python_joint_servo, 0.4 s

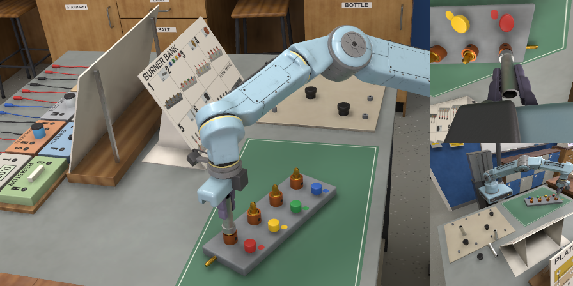R joints -18 62 48 54 -70 93 -137, 603 401 111, 1 0 -100, 25 97 0, 21. Torso joints 517. Base. Camera 262 1320 860, 31 -80 -52, -95 -30 -11
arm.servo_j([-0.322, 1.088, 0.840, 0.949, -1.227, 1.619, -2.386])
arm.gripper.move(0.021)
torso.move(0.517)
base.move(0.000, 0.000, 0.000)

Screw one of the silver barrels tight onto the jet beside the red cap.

arm.servo_j([-0.328, 1.079, 0.819, 0.958, -1.203, 1.606, -2.189])
arm.gripper.move(0.012)
